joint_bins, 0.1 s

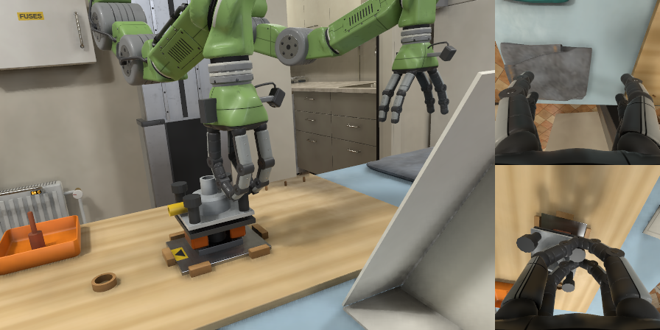R joints -10 29 20 56 130 134 126, 611 -100 114, 0 0 -100, 97 25 0, 0, tips 19 -3 146, 18 6 146, -18 6 146, -18 -3 145. L joints 25 -8 68 52 122 145 -174, 478 386 153, 0 0 -100, 0 -100 0, 126, tips 18 74 147, 18 -74 147, -18 -74 147, -18 74 147. Torso joints 811. Base. Camera 1091 -290 280, -89 38 -25, 41 91 -9

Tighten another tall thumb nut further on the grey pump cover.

128 128 129 127 128 128 122 0 128 123 131 128 133 133 128 133 133 128 123 133 128 128 128 128 128 128 128 255 128 128 128 128 128 128 128 128 128 128 128 128 128 128 128 128
